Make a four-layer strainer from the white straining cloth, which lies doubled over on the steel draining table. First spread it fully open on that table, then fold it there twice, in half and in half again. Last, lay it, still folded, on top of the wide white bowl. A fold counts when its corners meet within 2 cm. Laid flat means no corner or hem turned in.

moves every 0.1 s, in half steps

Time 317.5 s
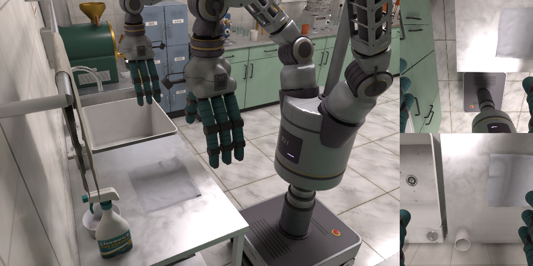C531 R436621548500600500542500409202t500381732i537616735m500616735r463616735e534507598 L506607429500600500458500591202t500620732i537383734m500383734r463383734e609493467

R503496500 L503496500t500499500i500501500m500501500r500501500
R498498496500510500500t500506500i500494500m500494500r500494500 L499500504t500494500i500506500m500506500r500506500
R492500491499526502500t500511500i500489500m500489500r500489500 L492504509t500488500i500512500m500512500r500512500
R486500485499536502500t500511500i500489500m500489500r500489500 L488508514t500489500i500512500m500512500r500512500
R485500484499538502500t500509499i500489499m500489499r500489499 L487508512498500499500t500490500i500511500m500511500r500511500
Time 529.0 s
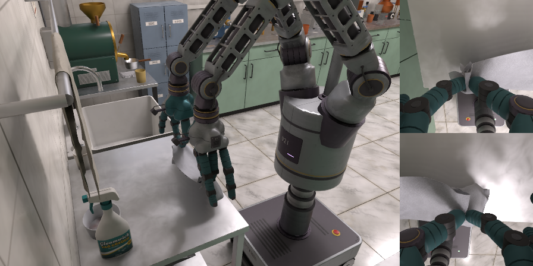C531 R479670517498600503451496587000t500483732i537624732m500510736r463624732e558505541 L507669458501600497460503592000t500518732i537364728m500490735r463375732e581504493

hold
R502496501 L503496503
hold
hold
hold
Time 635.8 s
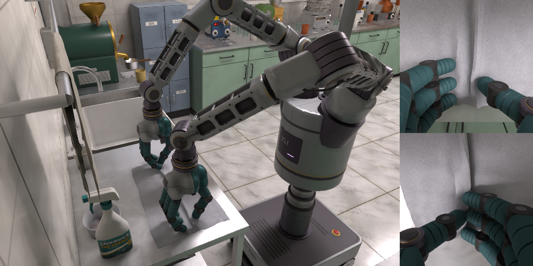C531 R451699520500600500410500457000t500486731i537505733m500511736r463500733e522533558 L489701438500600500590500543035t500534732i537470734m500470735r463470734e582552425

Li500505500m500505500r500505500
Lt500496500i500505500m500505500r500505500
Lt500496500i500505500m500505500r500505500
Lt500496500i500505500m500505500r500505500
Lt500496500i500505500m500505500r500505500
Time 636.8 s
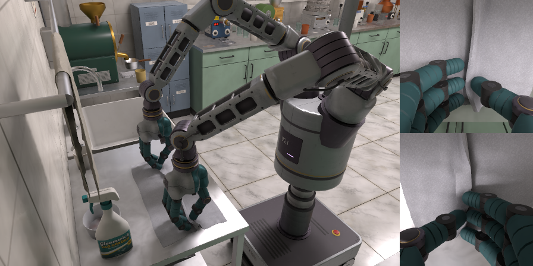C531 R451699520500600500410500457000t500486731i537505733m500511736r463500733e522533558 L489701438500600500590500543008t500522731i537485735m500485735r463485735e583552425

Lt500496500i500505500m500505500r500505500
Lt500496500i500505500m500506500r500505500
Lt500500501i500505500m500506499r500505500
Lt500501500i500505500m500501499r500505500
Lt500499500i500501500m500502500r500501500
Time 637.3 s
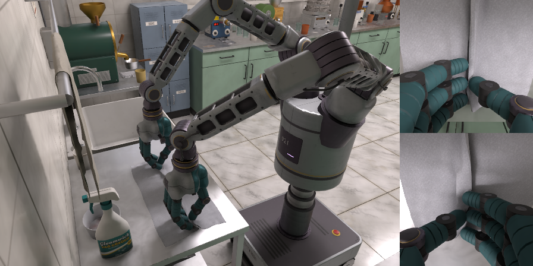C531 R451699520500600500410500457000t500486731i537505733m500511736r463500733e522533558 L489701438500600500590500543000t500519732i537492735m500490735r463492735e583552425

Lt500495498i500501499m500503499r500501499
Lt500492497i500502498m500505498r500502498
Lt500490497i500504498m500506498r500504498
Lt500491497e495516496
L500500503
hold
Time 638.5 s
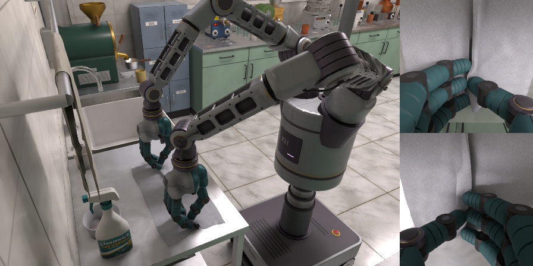C531 R451699520500600500410500457000t500486731i537505733m500511736r463500733e522533558 L489701438500600500590500543000t500516731i537496733m500490735r463496733e583552425

L502502504
hold
L500502506
hold
hold
L502502504
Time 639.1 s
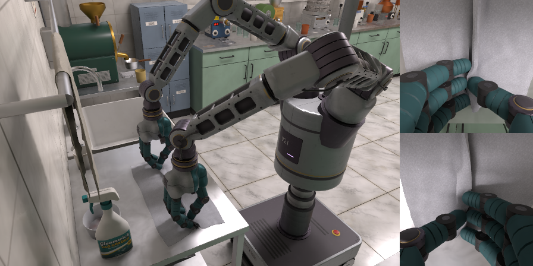C531 R451699520500600500410500457000t500486731i537505733m500511736r463500733e522533558 L489701439500600500590500543000t500516731i537496733m500490735r463496733e582552426

hold
L502502504
Lt500492497
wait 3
L503500503
R502494501 L506494505
R502492501 L508486507
R502488501 L509478505t500492497i500501500m500508497r500501500
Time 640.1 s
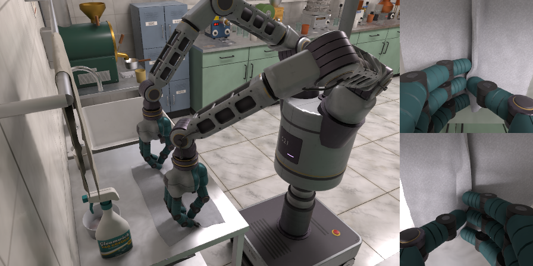C531 R451699520500600500410500457000t500486731i537505733m500511736r463500733e522532558 L489700440500600500590500543000t500515731i537496733m500489736r463496733e583551426

R502482501 L509470505
R502472501 L507464504
R502464501 L506460502m500509497
R502454501e510484498 L505454504
R502452501 L505454504i500501500e507490498
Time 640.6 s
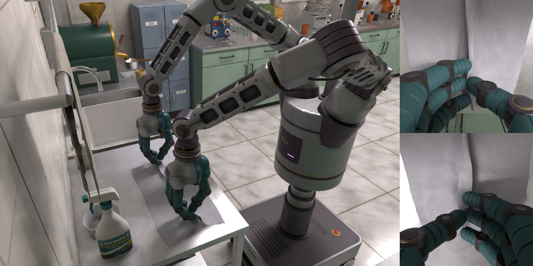C531 R451692520500600500410500457000t500486731i537505733m500511736r463500733e524528559 L490692440499600500590501543000t500514731i537497733m500488736r463497733e586545426

R502466501 L505468504t500493497r500501500
Lm500510496
R500498500 L500498500
hold
hold
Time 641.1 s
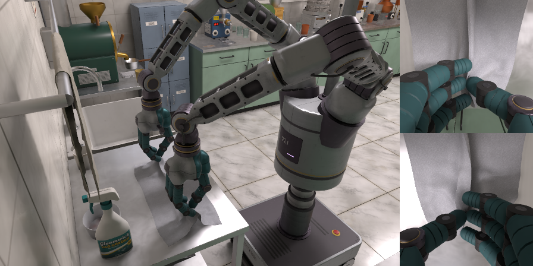C531 R451688520500600500410500457000t500486731i537505733m500511736r463500733e526526560 L491688440500600500590500543000t500514731i537497733m500488736r463498733e587543426

hold
L504496501
L503498500
hold
hold
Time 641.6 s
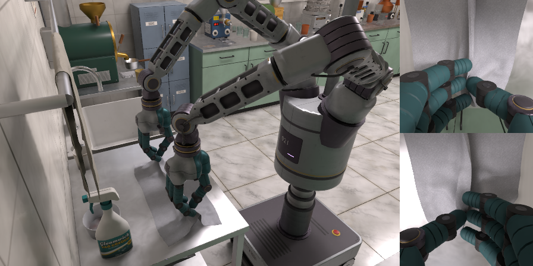C531 R451688520500600500410500457000t500486731i537505733m500511736r463500733e526526559 L491688440500600500590500543000t500514731i537497733m500488736r463498733e587543426

hold
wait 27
R505462504 L506462502
R510430506501500498500 L509428502501500498500
R518412510 L513410506501500498500
R522422514501500496500 L519420509501500496500
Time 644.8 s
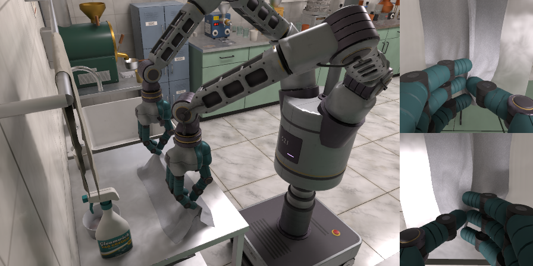C531 R453677521500600500410500457000t500486731i537505733m500511736r463500733e530519562 L492677441500600500590500543000t500514731i537497733m500488736r463498733e591536427

R524438515502500494500 L522436508502500494500e513484503
R527448515502502494500 L521448510502500494500e511490499
R534464516504502493500 L526464512502500494500
R538472520 L535472517502500494500
R551482526504500493500 L547480525504500493500
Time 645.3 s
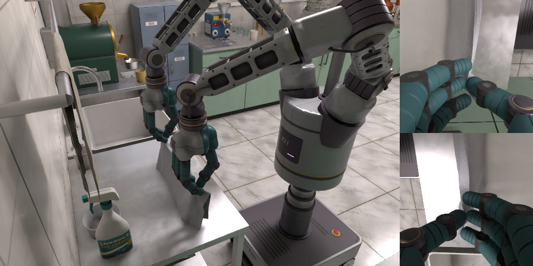C531 R461665525504600502410504457000t500486731i537505733m500511736r463500733e536510567 L499665443503600502590496542000t500514731i537497733m500488736r463498733e597529428

R563482531504500493500 L560482531504500493500
R575484536505500491500 L574484537505500491500
R584486541505500491500 L582486540504500490500e530480496
R588488542505500491500 L588488542504500490500
R588488545505500488500 L591490542505500488500
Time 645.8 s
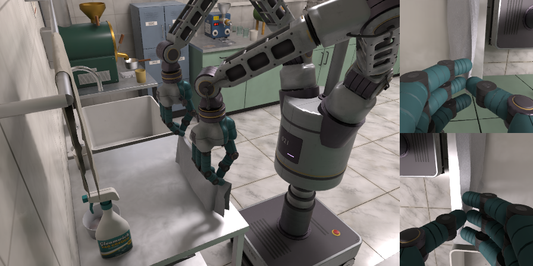C531 R480662534509600504410510458000t500486731i537505733m500511736r463500733e545501574 L518662453509599504590490542000t500514731i537497733m500488736r463498733e606521428

R585490542505500488500 L588490542506500490500
R581492541506500490500 L582492540506500490500
R572494536505500491500 L572494536505500491500e521490497
R563496531505500491500 L563496531505500491500e515496495
R551508523504500493500 L553508525e505504494
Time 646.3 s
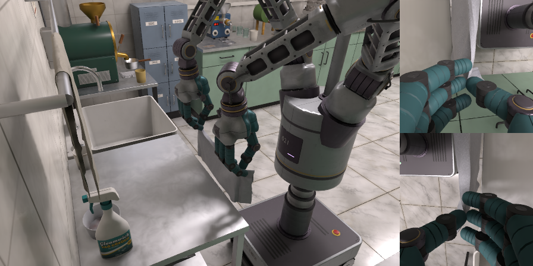C531 R500661544515599507411517458000t500486731i537505733m500511736r463500733e552494580 L538661462515599507589484542000t500514731i537497733m500488736r463498733e616513430

R543522521502500494500 L544524520504498493500
R537540519502500494500 L537540519
R531550516 L529550515
R521546510 L522546511
R507534504 L507534504501500498500
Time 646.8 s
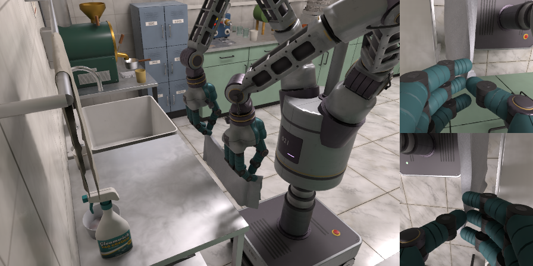C531 R509672548518598509411520458000t500486731i537505733m500511736r463500733e549497578 L547672466518598509588480542000t500514731i537497733m500488736r463498733e614516428

R485518493 L484518491
R460512482 L458510482
R436508471 L437508472e461544484
R424510466 L425508464e455552485
R416510462500500500500 L421510460e451554489
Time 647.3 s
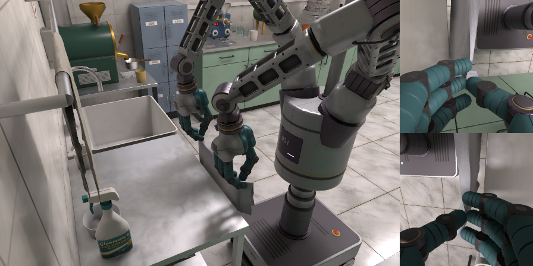C531 R497676542519598509412521458000t500486731i537505733m500511736r463500733e541504572 L536676461519598509588479542000t500514731i537497733m500488736r463498733e606525425

R418514460 L416512462
R413518459499500502500 L411518460499502502500
R408522457500500500500 L406520456
R408524457 L409524455498500499500e435574502
R413528459500500500500 L413526459498500499500
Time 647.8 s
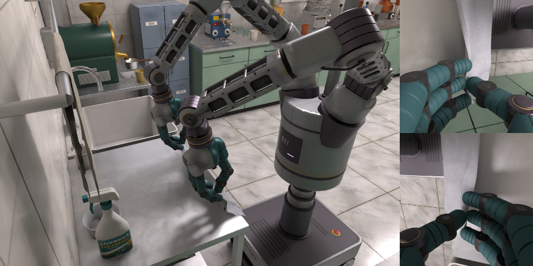C531 R474681531522597511412524459000t500486731i537505733m500511736r463500733e528522562 L512681450522597511588476541000t500514731i537497733m500488736r463498733e590541425

R425530467501500496500 L425530464501500496500
R436530471504500493500 L436530471501500493500
R444532476505500488500 L444532476504500490500
R453534478506500487500 L452532479503500487500
R465534485506500490500 L465532483502500489500
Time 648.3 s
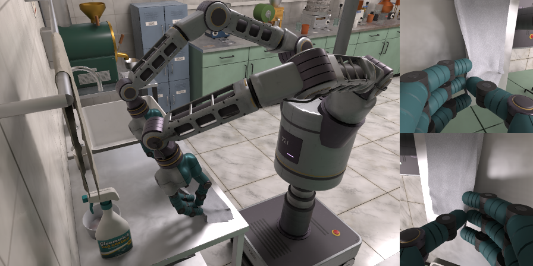C531 R457690523533593515416536460000t500486731i537505733m500511736r463500733e514550554 L495690442532593516584464540000t500514731i537497733m500488736r463498733e572565431

R477528490504500493500 L475528489501500493500
R485522493503500497500 L484522491498502496500
R488520495501500498500 L487518494500502497500
R491518495501500498500 L489518498
R494516498 L494518498498500499500
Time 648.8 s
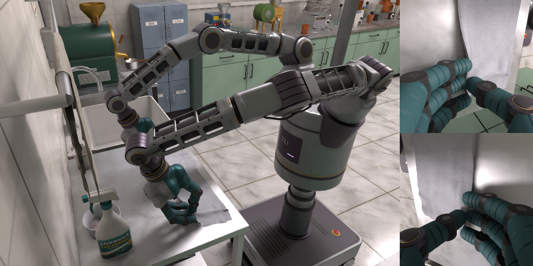C531 R452697521538591518418542461000t500486731i537505733m500511736r463500733e510568550 L490696439538591519582458538000t500514731i537497733m500488736r463498733e563580438

R500510500500500500500
hold
hold
R503494500
L503498500499500502500
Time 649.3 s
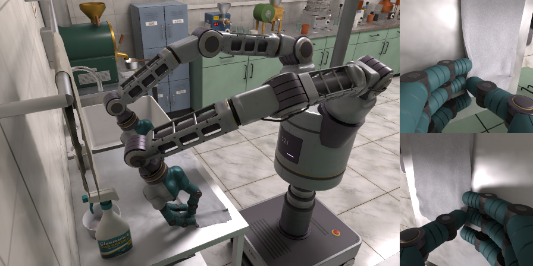C531 R451698521538591518418542461000t500486731i537505733m500511736r463500733e510570550 L489698439538591518582458538000t500514731i537497733m500488736r463498733e562581439

hold
hold
hold
R503496503
hold
R502484501498500506500 L502482501499500504500
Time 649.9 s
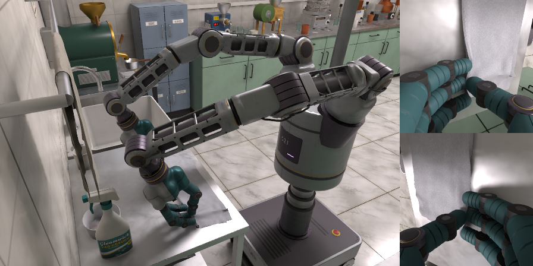C531 R451698521538591518418542461000t500486731i537505733m500511736r463500733e510570550 L489698439538591518582458539000t500514731i537497733m500488736r463498733e562580438

R500460500494500513500 L500458500495500512500e523456480
R498436499491500519500 L498438499491500519500e537428469
R498430499490500521500 L500434500490500521500e543424471
R497436497490500521500 L497438500490500521500
R496444499490500521500e531422513 L494444498493500520500
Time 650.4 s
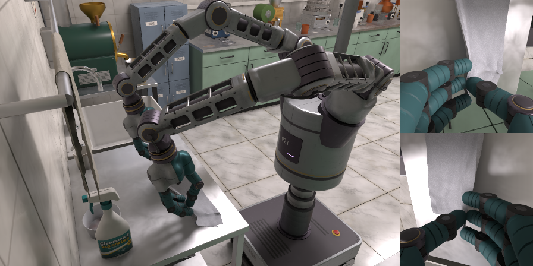C531 R450684520522597511412524459000t500486731i537505733m500511736r463500733e516545554 L488684439522597509588476541000t500514731i537497733m500488736r463498733e572561432

R493446499490500521500 L493446496493500520500
R493448496490500521500 L495448496493498520500
R493450496490500521500 L494448498492498522500
R493452496490500521500 L493452496492500522500
R490454496490500521500 L490454496492500522500
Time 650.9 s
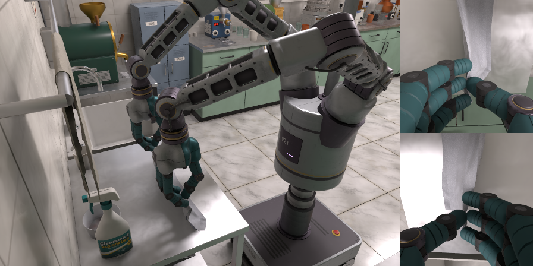C531 R446672518503600502409503458000t500486731i537505733m500512736r463500733e526525560 L484672437503600501590497542000t500514731i537497733m500488736r463498733e585542429

R488456495490500521500 L488456495491500519500
R488458495490500521500 L488458492490500521500
R487460494490500521500 L485462493492500522500
R487462494490500521500 L487464491492500522500e530468499
R485466493490500521500 L487464491490500521500e526472501
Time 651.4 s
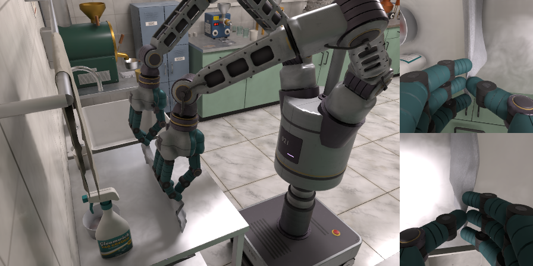C531 R441663516483598492411482458000t500486731i537505733m500512736r463500733e535512566 L480663434484598492589518542000t500514731i537497733m500488736r463498733e594529430

R487474494491500516500 L488472495491500516500
R496484499495500509500
L500496500500500503500
L502498501
hold
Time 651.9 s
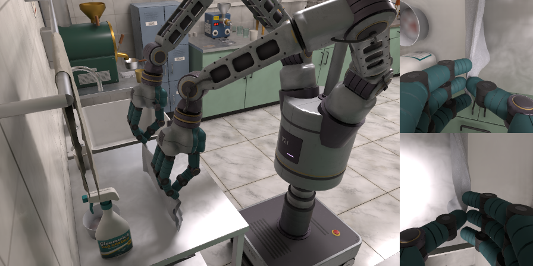C531 R440661515478597489412475459000t500486731i537505733m500512736r463500733e538508568 L478661434478597490588524542000t500514731i537497733m500488736r463498733e597525431

hold
R502496501
hold
hold
hold
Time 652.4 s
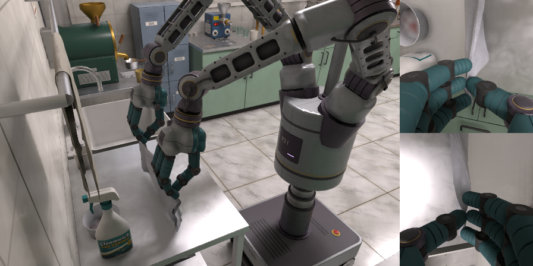C531 R440661515478597490412476459000t500486731i537505733m500512736r463500733e538508568 L478660434478597490588524542000t500514731i537497733m500488736r463498733e598525431

hold
hold
hold
hold
hold
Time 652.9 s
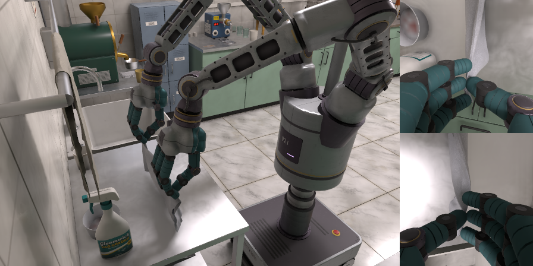C531 R440661515478597490412476459000t500486731i537505733m500512736r463500733e538508568 L478660434478597490588524542000t500514731i537497733m500488736r463498733e598525431

hold
hold
hold
hold
hold
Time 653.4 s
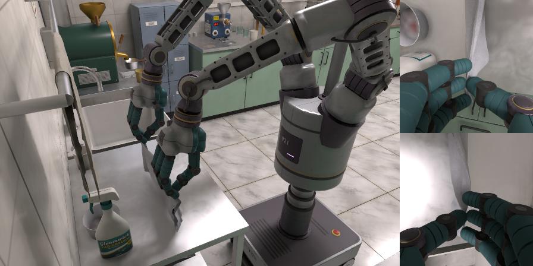C531 R440661515478597490412476459000t500486731i537505733m500512736r463500733e538508568 L478660434478597490588524542000t500514731i537497733m500488736r463498733e598525431

hold
hold
hold
hold
hold
hold
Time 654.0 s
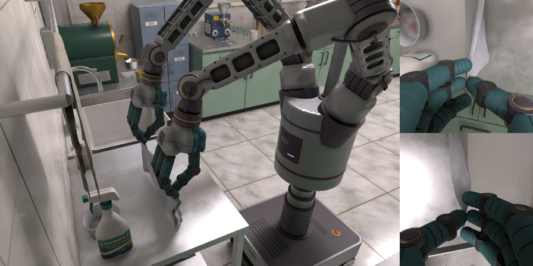C531 R440661515478597490412476459000t500486731i537505733m500512736r463500733e538508568 L478660434478597490588524542000t500514731i537497733m500488736r463498733e598525431

hold
hold
R487488494500500503500 L487488494497500503500
R472480486499500504500 L472478486
R474480488499500504500 L474480488499500504500
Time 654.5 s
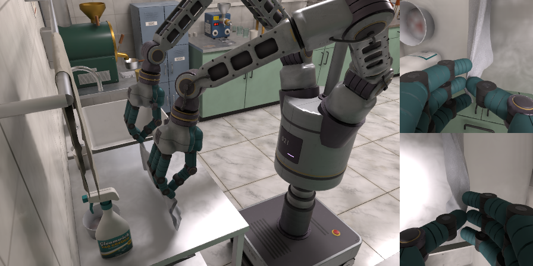C531 R436658513476597489413474459000t500486731i537505733m500512736r463500733e538509567 L474658432477597489587526541000t500514731i537497733m500488736r463498733e597526431

R490490496499500504500 L490490496498500506500
R515500507498500506500 L515500507496500507500
R535506517496500507500 L535506517
R551514526 L551514526498500506500
R557520529497500503500 L557520529
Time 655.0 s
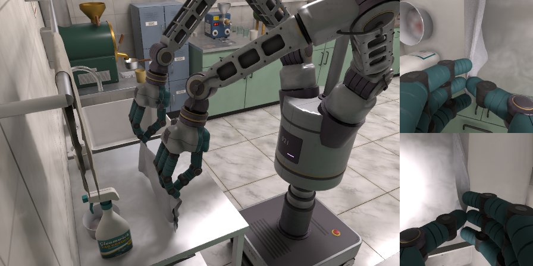C531 R442661516472595487414469460000t500486731i537505733m500512736r463500733e541505568 L481661435472595487586531541000t500514731i537497733m500488736r463498733e600521432

R559526527 L559526530e517486502
R557530529 L556528527e511494499
R557536529501500498500 L557534526e507496498
R557538529 L557538529e503498500
R559540527 L559544530e497500500
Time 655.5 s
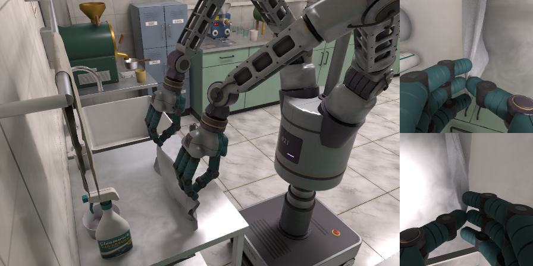C531 R457670523471595487414468460000t500486731i537505733m500512736r463500733e545502570 L495670442471595487586532541000t500513731i537497733m500488736r463498733e605516434

R557544529503500497500 L557544529e493504502
R556548527502500494500 L554546526501500496500
R553552527 L554550526
R550556525501500496500 L551556526501500496500
R548558524503500497500 L547558525
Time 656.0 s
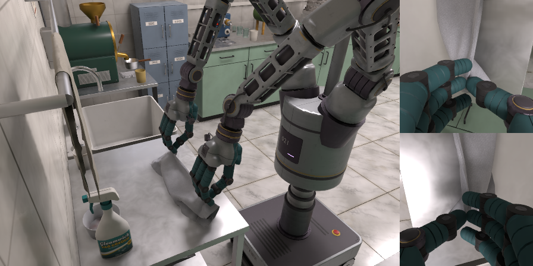C531 R471685530474596488413471459000t500486731i537505733m500512736r463500733e544504567 L509684448473595487586530541000t500513731i537497733m500488736r463498733e603516435

R544554522503500497500 L544556522501500496500
R541550520501500496500 L541552520502500494500
R534540516501500496500 L534540516
R528532514 L528532514
R522522511 L524522513501500498500e489522488
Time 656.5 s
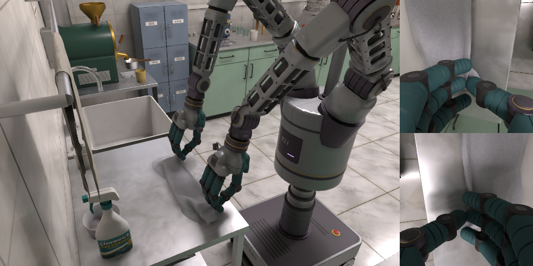C531 R479697534476596489413473459000t500486731i537505733m500512736r463500733e540509562 L518697452475596488587528541000t500513731i537497733m500488736r463498733e598521435

R519516511503500497500 L521516510503500497500
R512508505 L512508505
hold
hold
hold
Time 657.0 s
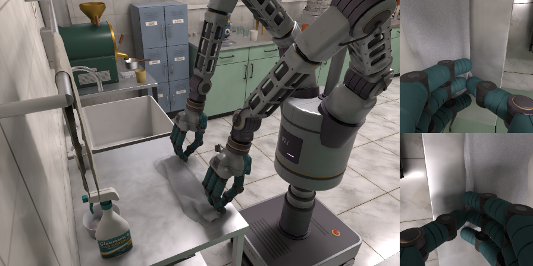C531 R481699535477597490413475459000t500486731i537505733m500512736r463500733e539511560 L519699453476597489587526541000t500513731i537497733m500488736r463498733e597523433

hold
R502496501
R500496500 L500498503
R500496500499500502500 L499498502
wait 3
R502498501
hold
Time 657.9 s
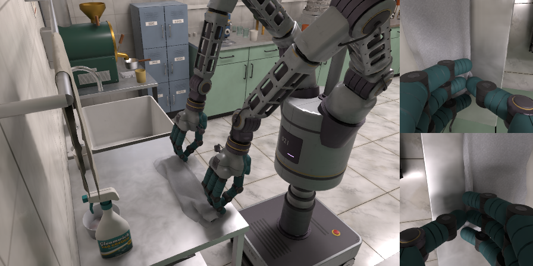C531 R481699535476597489413474459000t500486731i537505733m500512736r463500733e539510561 L519699453476597489587526541000t500513731i537497733m500488736r463498733e597523433

hold
hold
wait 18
R490468496501500496500 L490470494501500496500
R478440492504500490500 L478442489504500490500
R475426489506500487500 L477426490505500488500
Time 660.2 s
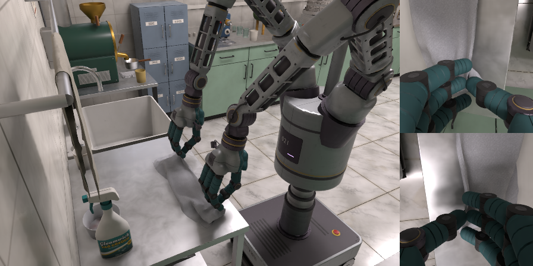C531 R478691533480598491412478459000t500486731i537505733m500512736r463500733e540508564 L516691452480598491588522542000t500513731i537498733m500488736r463498733e599520434

R481432491506500487500 L482432493506500487500
R485436493506500487500 L487436494506500487500e521506479
R490436496506500487500 L491438495507500485500
R496438499506500487500 L497438497507500485500
R500438500507500485500 L500438500507500485500
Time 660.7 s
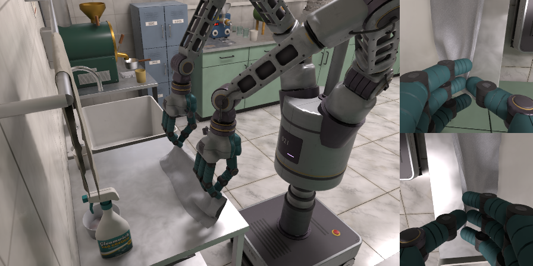C531 R476675532492600497410492458000t500486731i537505733m500511736r463500733e544502571 L514675451492600496590508542000t500513731i537498733m500488736r463498733e605519431

R507436504507500485500 L506436505507500485500
R515434507507500482500 L515436507509500484500
R524442513507500482500 L524440513507500482500
R529452515507500482500 L529450515507500482500
R534470516510500482500 L534470516509500481500
